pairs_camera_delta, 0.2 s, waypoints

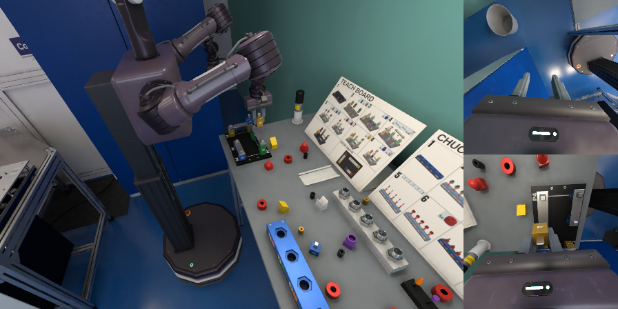R 121 -154 985, 11 75 65, -95 27 -14, 27. L -96 -450 1377, 10 74 66, -22 66 -72, 46. Base. Camera 707, -11 -74 -66

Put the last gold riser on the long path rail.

R: position x=-14 y=-25 z=+30 rotation rx=+0.2 ry=+0.9 rz=+1.2 grip=-27 | L: position x=+0 y=+0 z=-1 rotation rx=+0.2 ry=+0.2 rz=+0.5 | base forward=+0 left=-1 turn_left=+0.0
